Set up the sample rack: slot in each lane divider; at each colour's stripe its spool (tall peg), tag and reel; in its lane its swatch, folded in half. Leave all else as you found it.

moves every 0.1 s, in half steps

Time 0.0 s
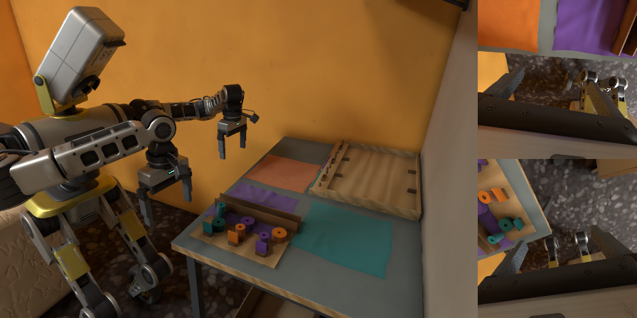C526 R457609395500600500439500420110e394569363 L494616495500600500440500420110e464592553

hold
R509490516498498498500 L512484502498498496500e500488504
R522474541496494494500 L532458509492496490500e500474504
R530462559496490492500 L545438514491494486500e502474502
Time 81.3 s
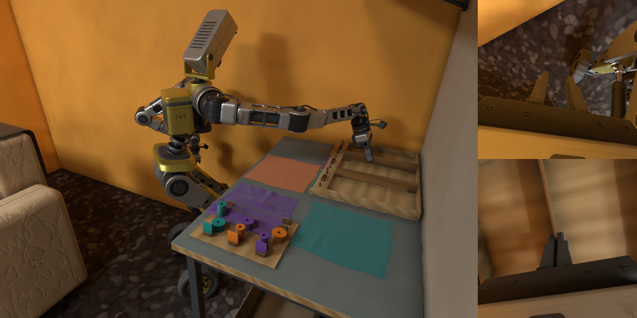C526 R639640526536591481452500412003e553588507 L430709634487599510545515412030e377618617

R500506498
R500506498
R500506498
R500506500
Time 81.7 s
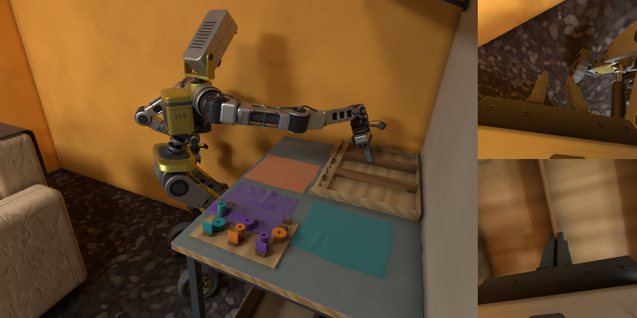C526 R639641526536591480452500412003e553589507 L430709634487599510545515412030e377618617

R500508500
R500510500
R500500500500500500500
hold
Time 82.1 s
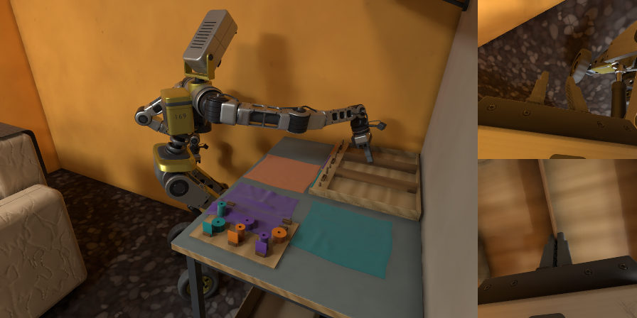C526 R639641526537591480452500412003e553589507 L430709634487599510545515412030e377618617

hold
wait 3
R500502500500500502517
hold
R500500500
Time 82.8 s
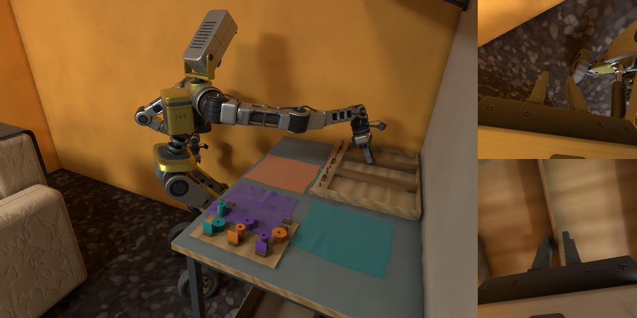C526 R639642526536591480452499412020e553589507 L430709634487599510545515412030e377618617

hold
hold
hold
R494476504502500500525
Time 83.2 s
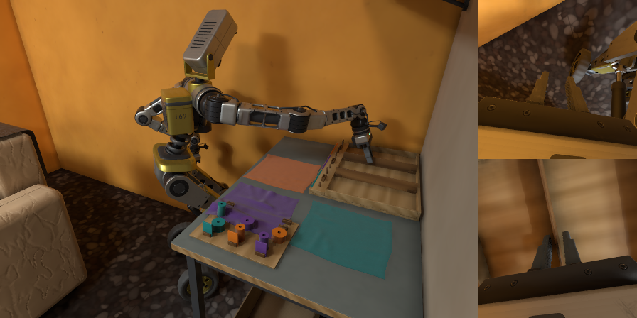C526 R639641526536591480452499412020e553589507 L430709634487599510545515412030e377618617

R488452506
R488440506500500500500
R486444503500498500500
R467458487500492500500
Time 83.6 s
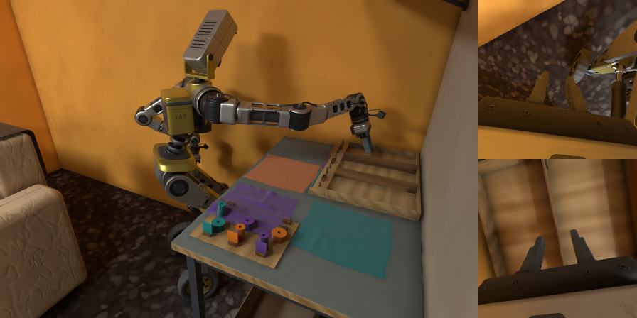C526 R635629527536591481454500411045e553585503 L430709634487599510545515412030e377618617

R441474468500484500500
R426484457500478500500
R416486453500476500500e449496386
R410488448500474502500e438492391
